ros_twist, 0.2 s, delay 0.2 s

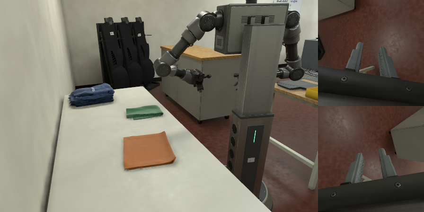R 355 -117 918, 66 18 -73, 74 0 67, 30. L 356 184 918, 64 -31 -71, -74 0 -67, 30. Base. Camera -1287 720 1446, 92 -11 -36, -13 -99 -2

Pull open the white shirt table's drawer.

right_twist: {linear: {x: 0.000, y: 0.000, z: 0.000}, angular: {x: 0.00, y: 0.00, z: 0.00}}
right_gripper: {position: 0.030}
left_twist: {linear: {x: 0.000, y: 0.000, z: 0.000}, angular: {x: 0.00, y: 0.00, z: 0.00}}
left_gripper: {position: 0.030}
cmd_vel: {linear: {x: 0.247, y: 0.000}, angular: {z: 0.00}}
